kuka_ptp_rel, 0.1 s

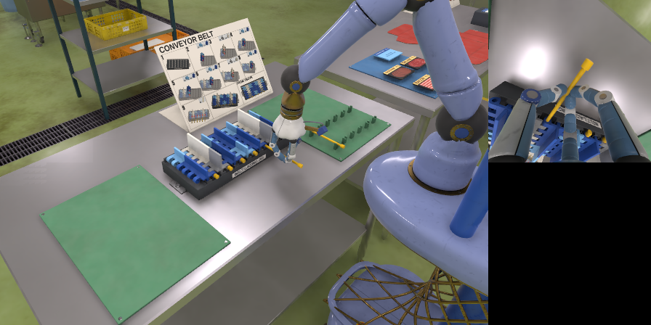R joints -22 25 12 116 -11 38 -48, 415 218 48, 5 0 -100, 1 100 0, 4, tips 0 -13 146, 7 5 145, -6 5 145. Torso joints 530. Base. Camera -133 914 725, 56 -54 -62, -69 -72 0

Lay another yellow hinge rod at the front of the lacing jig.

PTP_REL {A1 0.15, A2 0.22, A3 0.00, A4 -0.46, A5 0.01, A6 0.24, A7 -0.21}
GRIP(0.0)
